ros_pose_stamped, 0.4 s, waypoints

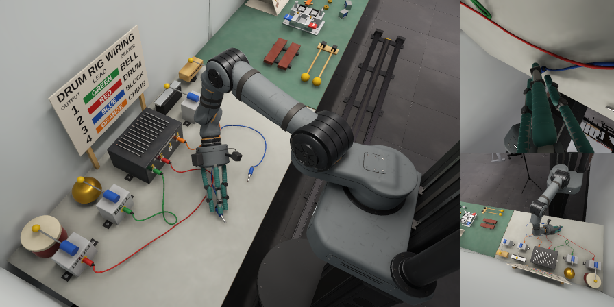R 411 102 30, -50 62 -60, 38 -47 -80, 34. Base. Camera 223 520 980, 22 -53 -82, -89 -46 7
pose: {position: {x: 0.4106, y: 0.1020, z: 0.0296}, orientation: {x: -0.844, y: -0.299, z: 0.146, w: 0.420}}
gripper: {position: 0.0337}
base: {forward: 0.0000, left: 0.0000, turn_left: 0.000}

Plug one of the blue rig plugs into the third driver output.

pose: {position: {x: 0.4114, y: 0.1014, z: 0.0195}, orientation: {x: -0.846, y: -0.296, z: 0.145, w: 0.418}}
gripper: {position: 0.0000}
base: {forward: 0.0000, left: -0.0002, turn_left: 0.000}
